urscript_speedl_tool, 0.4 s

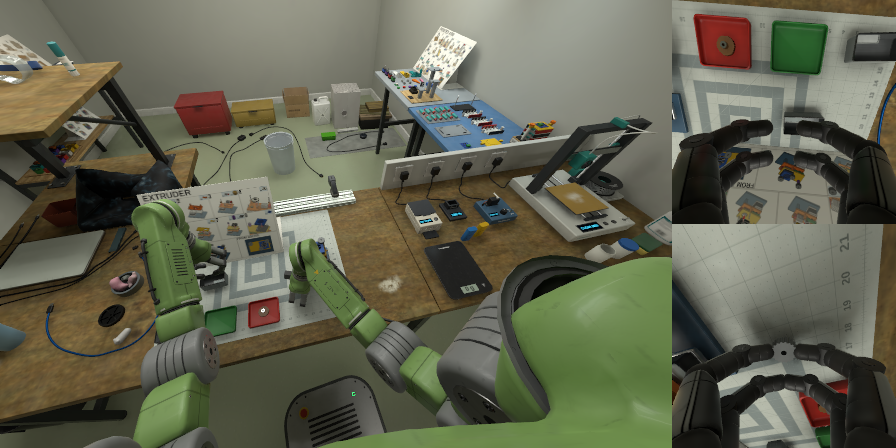R -128 770 322, -19 98 1, -7 0 -100, 18, tips 19 -17 131, 18 17 131, -18 6 131, -18 -5 131. L -388 646 338, 3 100 1, -96 4 -27, 22, tips 18 19 131, 18 -19 131, -18 -19 131, -18 19 131. Base. Camera 789, 0 78 63, 100 0 0

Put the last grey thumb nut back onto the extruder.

speedl(in_tool([-0.023, 0.000, -0.118, 0.00, 0.00, 0.00]), a=5) # right
rq_move(249) # right
set_thumb([0.000, 0.000, 0.000]) # right
set_index([0.000, 0.000, 0.000]) # right
set_middle([0.000, 0.000, 0.000]) # right
set_ring([0.000, 0.000, 0.000]) # right
speedl(in_tool([0.000, 0.000, 0.000, 0.00, 0.00, 0.00]), a=5) # left
rq_move(210) # left
set_thumb([0.000, 0.000, 0.000]) # left
set_index([0.000, 0.000, 0.000]) # left
set_middle([0.000, 0.000, 0.000]) # left
set_ring([0.000, 0.000, 0.000]) # left
set_base([0.000, 0.000, 0.000])
